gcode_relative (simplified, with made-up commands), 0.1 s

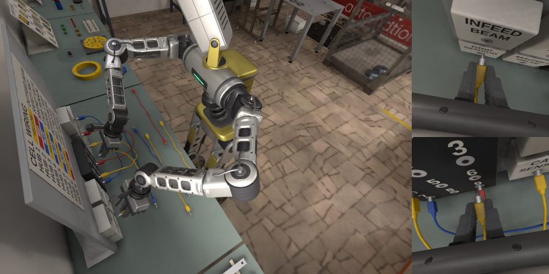R 553 -58 929, 54 0 -84, -1 -100 -1, 13. L 555 254 977, 54 0 -84, 0 -100 0, 13. Base. Camera 486 563 1743, -37 -47 -80, -84 53 8

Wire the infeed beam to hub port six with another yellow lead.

T1 G91 G1 X0.0 Y0.0 Z0.0 A0.0 B0.0 C0.0 S0.3
T2 G91 G1 X0.1 Y0.1 Z-0.5 A0.0 B0.0 C0.0 S0.3
